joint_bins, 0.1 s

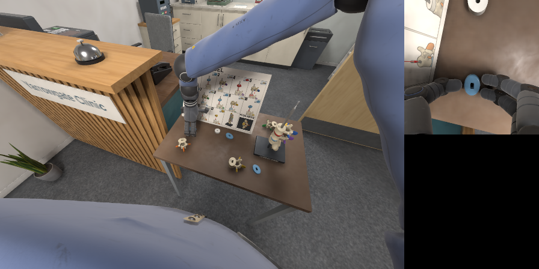R joints 115 -13 -116 102 -55 17 5, 553 295 2, 0 0 -100, -94 -33 0, 36, tips 0 -30 159, 15 28 160, -15 28 160. Torso joints 524. Base. Camera 125 32 574, 57 27 -78, 43 -90 0

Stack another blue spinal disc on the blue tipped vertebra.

128 128 128 128 128 128 128 51 128 132 128 128 125 128 128 125 128 128 128 128 128
